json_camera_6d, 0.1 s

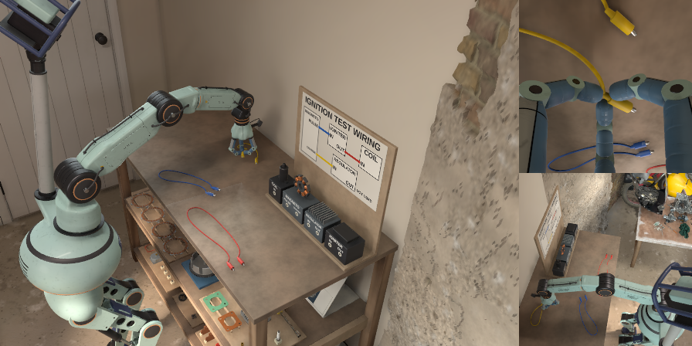R -72 -82 2153, -1 81 59, 12 58 -80, 9, tips 0 -12 132, 12 6 133, -11 5 133. Base. Camera 1258, 1 -81 -59
{"arm": {"position": [-0.072, -0.082, 2.153], "rotation": [0.992, -0.065, 0.106, 0.124, 0.583, -0.803], "gripper": 0.009, "thumb": [0.000, -0.012, 0.132], "index": [0.012, 0.006, 0.133], "middle": [-0.011, 0.005, 0.133]}, "base": [0.000, 0.000, 0.000]}

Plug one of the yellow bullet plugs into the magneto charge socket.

{"arm": {"position": [-0.079, -0.087, 2.114], "rotation": [0.984, -0.096, 0.148, 0.176, 0.578, -0.797], "gripper": 0.000, "thumb": [0.000, -0.009, 0.130], "index": [0.007, 0.003, 0.129], "middle": [-0.006, 0.003, 0.130]}, "base": [0.000, 0.000, 0.000]}
